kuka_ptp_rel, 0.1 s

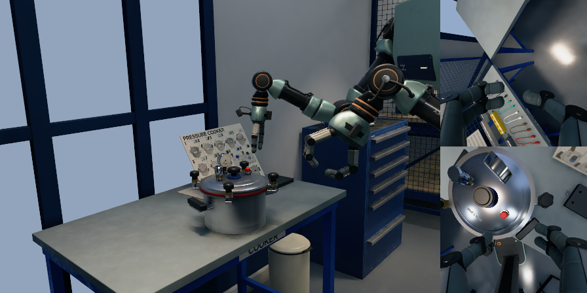R joints 28 2 91 5 -112 100, 567 -237 266, 12 5 -99, -15 -99 -7, 65, tips 0 -42 146, 12 41 147, -12 41 147. L joints -12 28 141 19 -90 21, 439 282 316, 58 0 -81, -81 0 -58, 25, tips 0 22 130, 12 -20 131, -12 -20 130. Torso joints 941. Base. Camera 598 1138 556, 7 -98 -20, -100 -6 -4

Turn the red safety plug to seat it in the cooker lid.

R: PTP_REL {A1 -1.86, A2 -0.04, A3 3.26, A4 -0.95, A5 0.10, A6 -6.76}
R: GRIP(69.5)
L: PTP_REL {A1 0.09, A2 0.08, A3 -0.17, A4 0.11, A5 0.07, A6 0.02}
